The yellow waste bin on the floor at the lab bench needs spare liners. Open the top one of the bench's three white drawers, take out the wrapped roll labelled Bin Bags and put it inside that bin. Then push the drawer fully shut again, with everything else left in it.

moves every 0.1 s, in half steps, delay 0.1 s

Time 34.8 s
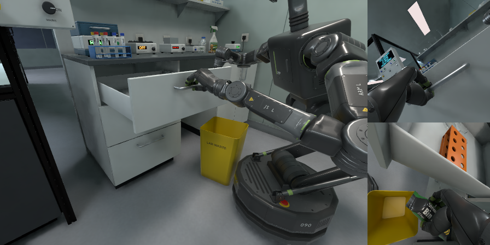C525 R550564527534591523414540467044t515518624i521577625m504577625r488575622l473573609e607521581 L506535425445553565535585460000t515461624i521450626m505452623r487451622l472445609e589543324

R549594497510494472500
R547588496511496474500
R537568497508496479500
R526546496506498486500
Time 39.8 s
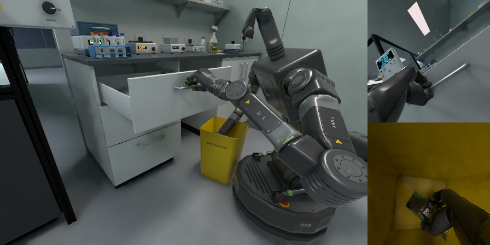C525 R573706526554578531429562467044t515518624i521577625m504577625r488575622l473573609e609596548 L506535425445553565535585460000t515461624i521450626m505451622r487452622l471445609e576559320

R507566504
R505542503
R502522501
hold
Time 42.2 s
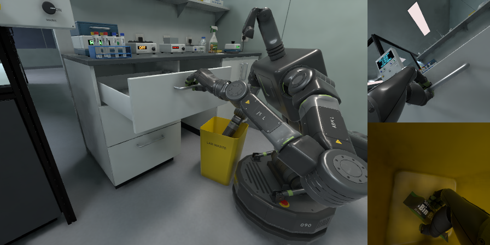C525 R574723526553579532428561467061t515510624i521586626m504585626r488583622l472584610e602602535 L506535425445553565535585460000t515461624i521449626m505451622r487452622l471445609e576559320

R498494499i500499500l500502500
R494488500498498501500r500501500
R487476500t500501500l500502500 L499494498
R479458498497496503500t500501500 L495494506
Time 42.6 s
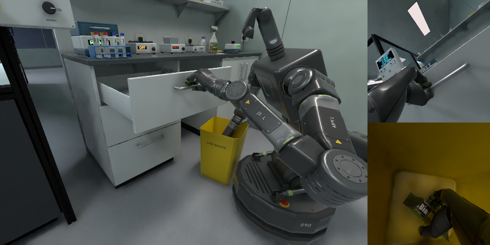C525 R573722526553579531428561467065t515506624i521587626m504587626r488586622l472588609e602602535 L506535425445553565535585460000t515461624i521449626m505451622r487452622l471445609e576559320

R472440496497494505500 L484494515500498500500
R474424496497494503500 L470494532
R480412496496496501500 L456496547
R487400498 L442494564
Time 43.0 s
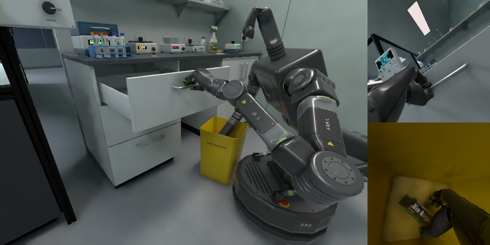C525 R568711525549581532428559463064t515507624i521587626m504587626r487587622l472589609e605598544 L504535428445553565535585461000t515461624i521450625m505452622r487452622l472445609e571562324

R494392495 L433494575
R498386494500500500500 L428494581
R501382496 L427494583
R499382498 L428494581
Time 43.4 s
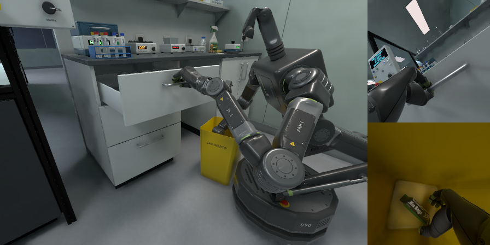C525 R566690525548582531428557462064t515507624i521587626m504587626r487587622l472589609e610589556 L491535442445553565535585461000t515461624i521450625m505452622r487452622l472445609e554569340

R499384496 L428494581
R499384496 L429494582
R499384496 L427494583
R494382495 L427494583
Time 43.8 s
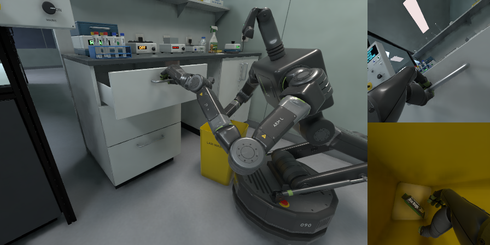C525 R566667524548582532427557462064t515507624i521587626m504587626r487587622l472589609e612579566 L477535458445553565535585460000t515461624i521450625m505452622r487452622l472445609e541570357

R492382494 L429494582
R490382495 L428494581
R490384495 L430494580
R489384497 L430494580
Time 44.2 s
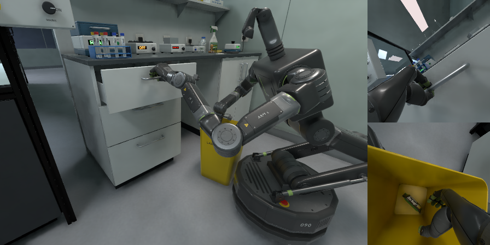C525 R564644523548582531427557462064t515507624i521587626m504587626r487587622l472589609e610570573 L462535475445553565535585460000t515461624i521450625m505452622r487452622l472445609e531566374

R488386495 L436494576
R490394495 L443494568
R493406496 L451494557
R495434497 L462494545
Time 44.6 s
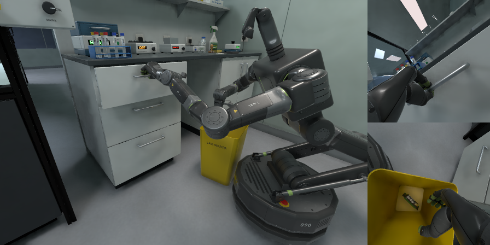C525 R562622522548582531428557462064t515507624i521587626m504587626r487587622l472589609e606563577 L448535490445553565535585460000t515461624i521450625m505452622r487452622l472445609e525557390

R497460497 L473494533
R499480498 L480494523
L484494517
L490494514
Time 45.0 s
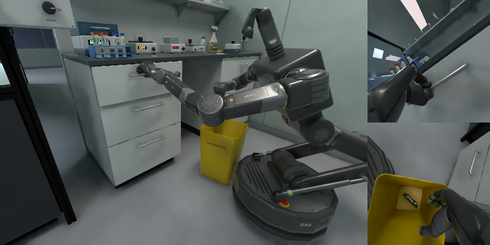C525 R561613522549582531428558462064t515507624i521587626m504587626r487587622l472589609e603560578 L441535498445553565535585460000t515461624i521450625m505452622r487452622l471445609e523549398

L491494511
L494494508
L492494509
Lt506460477r501503499l501502500
